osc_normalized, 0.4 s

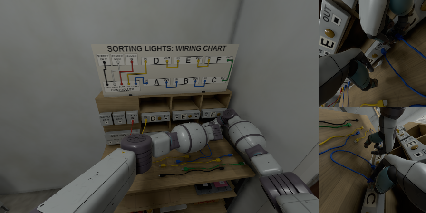R 860 -344 61, 39 8 -92, -8 100 6, 1, tips 24 44 153, 28 73 155, 9 56 79. L 774 -202 56, -1 39 -92, -96 -27 -11, 15, tips 21 -33 153, 23 -83 155, 9 -54 93. Base. Head 0 29. Camera 152 0 696, 88 0 -48, 0 -100 0

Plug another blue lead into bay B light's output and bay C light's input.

[-0.040, -0.003, 0.017, 0.000, 0.000, 0.000, 1.00, 0.000, 0.000, 0.000, 0.000, 0.000, 0.000, 0.000, 0.000, 0.000, 0.000, 0.000, 0.000, 0.000, 0.000, 0.000, 0.75, 0.000, 0.000, 0.000, 0.000, 0.000, 0.000, 0.000, 0.000, 0.000, 0.000, 0.000, 0.000, 0.000, 0.000]
